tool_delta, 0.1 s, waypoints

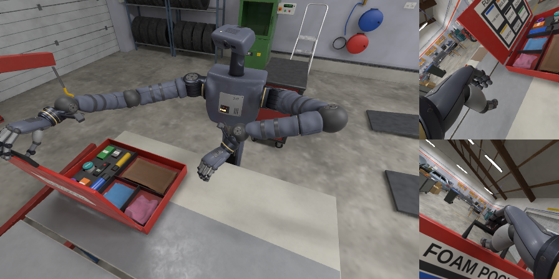R -596 452 418, -29 67 -69, -25 -75 -62, 34, tips 15 22 124, 21 71 126, 4 71 125, -12 72 122, -28 74 109. L -3 664 522, -15 98 -10, 83 18 52, 39, tips 15 -20 124, 21 -74 125, 4 -74 126, -13 -74 122, -27 -77 109. Base. Camera 982, 1 67 74, 100 -1 0

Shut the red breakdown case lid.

R500500500501500500490t500504500i500494500m500495500r500494500l500495500 L500500500500500500499t500499500i500500500m500500500r500500500l500500500 B500500501
